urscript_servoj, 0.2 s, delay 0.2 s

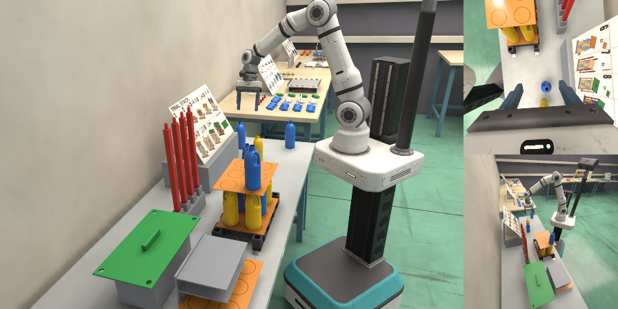R joints 66 18 109 23 61 62, 312 -387 366, 27 22 -94, 63 -77 0, 74. Torso joints 549. Base. Camera 1151 886 868, -45 -78 -43, -85 52 -5
servoj([1.1555, 0.3120, 1.9058, 0.3937, 1.0584, 1.0804])
rq_move(83)
set_torso([0.549])
set_base([0.000, 0.000, 0.0000])

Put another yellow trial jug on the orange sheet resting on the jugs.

servoj([1.3016, 0.4414, 1.7787, 0.4316, 1.0155, 1.1746])
set_base([0.000, 0.000, 0.0001])
